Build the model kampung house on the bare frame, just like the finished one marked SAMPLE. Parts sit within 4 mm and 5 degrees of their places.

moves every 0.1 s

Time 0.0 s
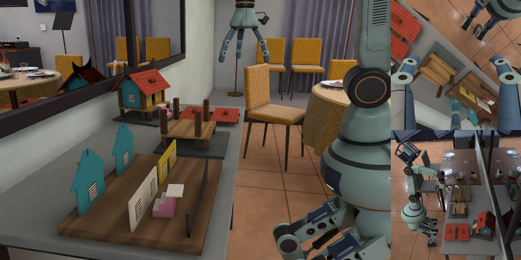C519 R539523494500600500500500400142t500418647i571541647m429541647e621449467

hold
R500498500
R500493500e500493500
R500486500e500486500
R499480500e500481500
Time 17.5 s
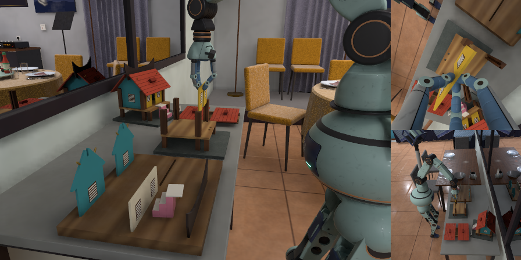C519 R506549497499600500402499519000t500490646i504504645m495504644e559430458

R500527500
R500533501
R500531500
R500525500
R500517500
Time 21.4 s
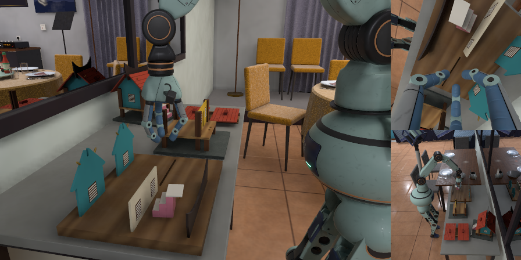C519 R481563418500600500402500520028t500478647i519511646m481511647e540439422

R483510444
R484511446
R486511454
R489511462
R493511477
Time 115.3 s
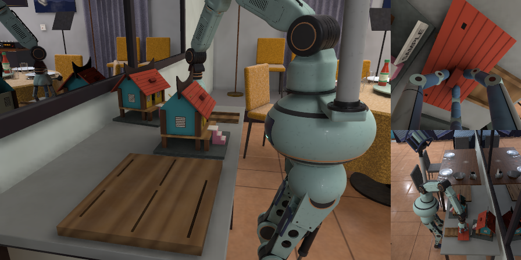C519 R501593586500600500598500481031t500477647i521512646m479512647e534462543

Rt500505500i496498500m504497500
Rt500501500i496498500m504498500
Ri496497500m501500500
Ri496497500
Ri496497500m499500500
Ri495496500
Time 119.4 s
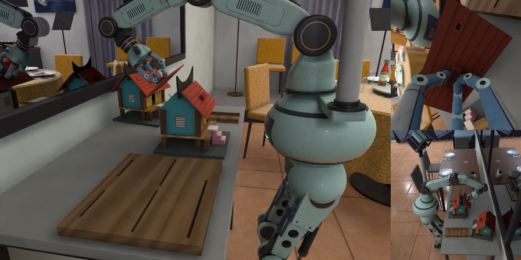C519 R469547514569571487432570521009t500480646i505507644m495508642e506472504

R501526466490492499500t498534477
R507521480494496499500t498535477
R509515491t498535477
R506507498t498535477
R502502500500500501500t498535477i480470475
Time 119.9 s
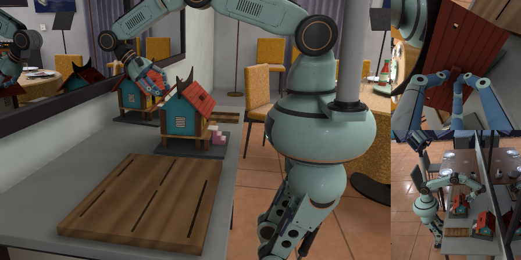C519 R471555507570570486431572512009t500480646i506506645m496507641e504474499

Rt498535477
Rt498535477
Rt498535476m523481476
Rt498535477i479470474m522484478
Rt498535476
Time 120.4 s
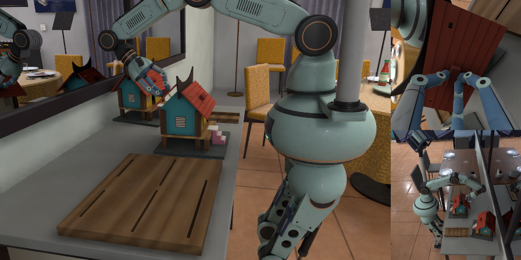C519 R471555507570570486431571512009t500480646i508505645m498508641e504473499

Rt498535476
Rt498535476i477471474m519481478
Rt498535476i475473473m517481480
Rt498534477i469474470m512485487
Rt498534477i468474469m510486488
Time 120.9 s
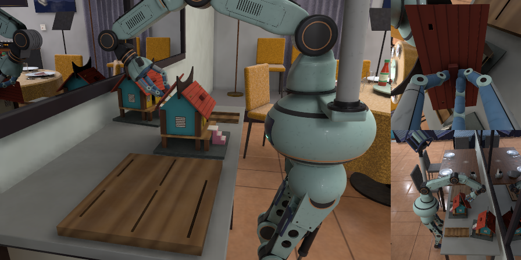C519 R471555507570570486431571512014t500480646i515502647m508506635e504473499

Rt498534477i467475469
Rt498534477m509485488
Rt498534477i467476469
Rt498534477
R498497500501501500500t498534477i466476468
R494492501504505500500t499534477m508484488
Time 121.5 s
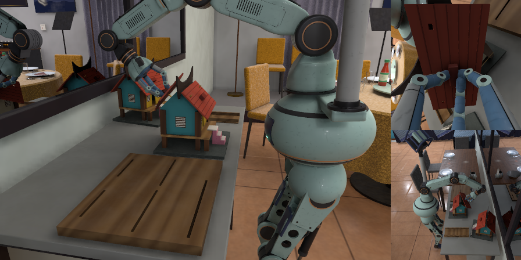C519 R471555507570570486431571512014t500480646i514502647m508506635e504473499

R492490503508509499500t499534477i465477468
R497495505512514499500t499534477
R504501506513515500500
R508504504508510500500
R507505501t499534477i464478468m508483488
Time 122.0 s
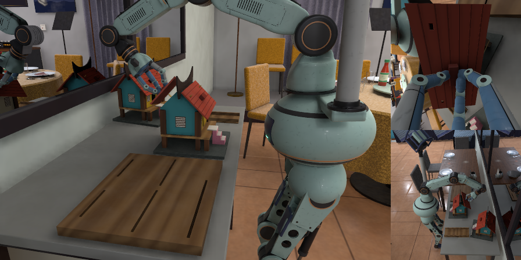C519 R471553509567572485437567539013t500480646i514503647m507506635e505471501

hold
hold
hold
Rt499534477i463479467m508482488
hold
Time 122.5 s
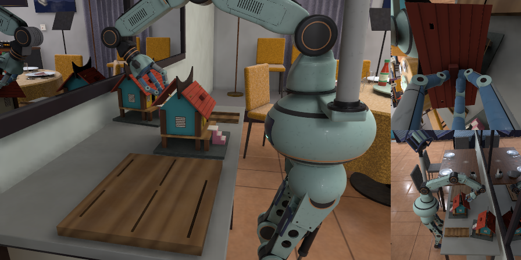C519 R472554509567572484437567539013t500480646i514503647m507507635e505471501

R500500500501500500500
hold
Rt499534478i462480467m508481488
R499498500502501500500
R496494502507505501500
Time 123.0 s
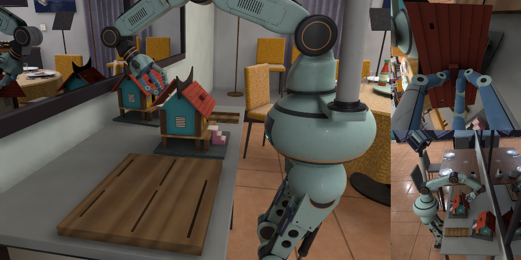C519 R471553509567573486438566542013t500481646i514503647m507507636e506470501

R496493502512509502500i462481466m507480487
R502498502515510502500
R506503501513509502500
R504503500507505501500
Ri461481466m508479487
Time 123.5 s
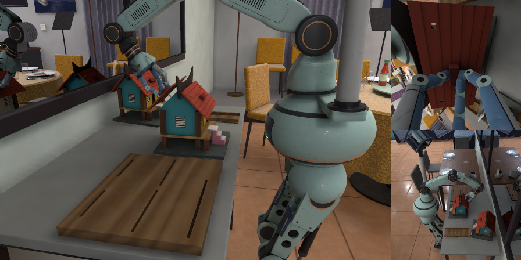C519 R472553510563577491443553562012t500481646i513504647m506507636e508465499

R500500500
hold
Rt500533478i461482465
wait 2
R501501499499499501500i460483464m511483485
R502502498498498501500
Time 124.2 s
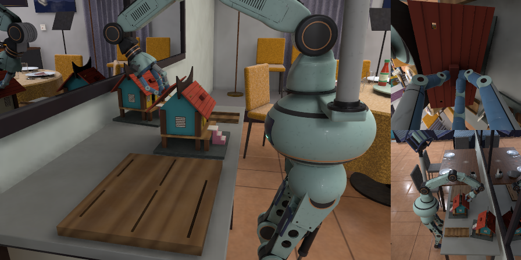C519 R472554510563577491442554562012t500481645i513504647m506507636e508464499

R502502498
R502502499
R503502499t500531480i460481464
R503502500
R502502500
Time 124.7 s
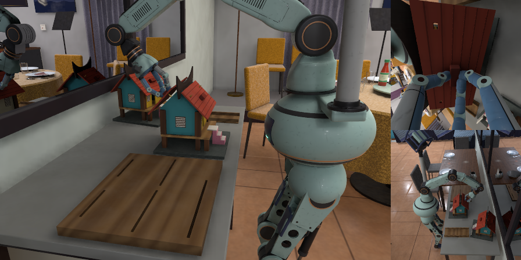C519 R473555509563578491441554560012t500482645i513506647m506509636e508464499

R502502500i459482463
hold
hold
hold
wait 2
R495494500
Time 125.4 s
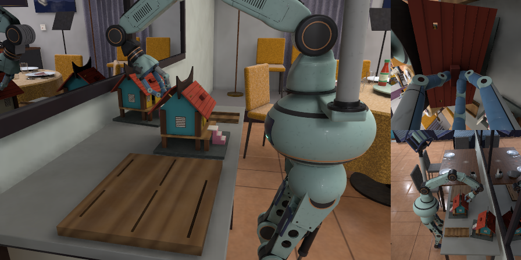C519 R474555509563577491441554560012t500482645i512506647m506509636e508464499

R491489501
R493492501t500530481i458483462m512481485
hold
hold
hold
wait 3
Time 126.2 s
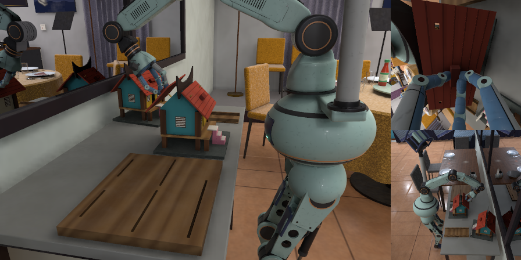C519 R472552509563578491441554560012t500483645i512507647m505509636e508464499

R503501500499498504500
R505502499498496507500
R504501499498497505500t501529482i458483461
hold
hold
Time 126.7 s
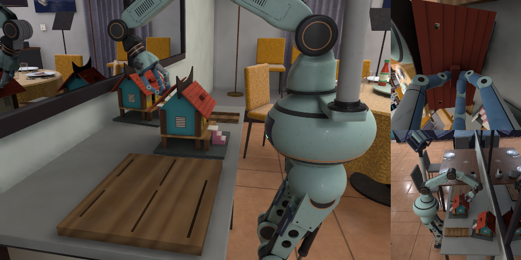C519 R473553509558581492436551557012t500483645i512507647m505509636e510460498

hold
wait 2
Rt501528483i457484460
R500500500
hold
hold
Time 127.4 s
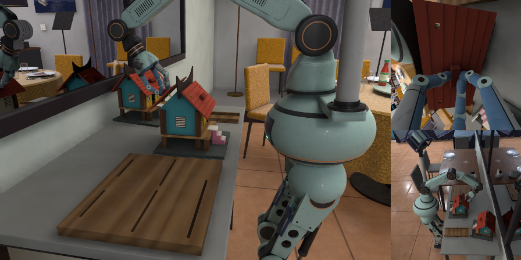C519 R473553509558581492436552557012t500483645i512507647m505510636e510460498

R502501500
R504503499t501527484
R504503499
R503503499
R502503500
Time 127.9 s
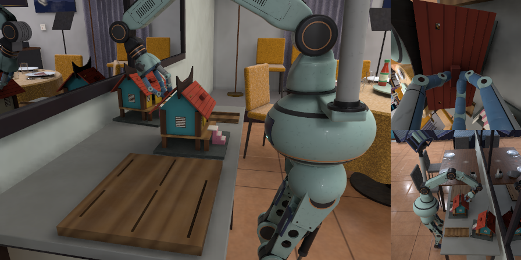C519 R474555509558581492436552557012t500483645i512507647m505510636e511459498

R501502500
Rt501527484i457484459
Rt501527484
Rt501527484i456484459
Rt501526485
Rt501526485
Rt501526485
Rt501526485i456484458
Rt502526485
R501500499t502526485
R502502499t502526485
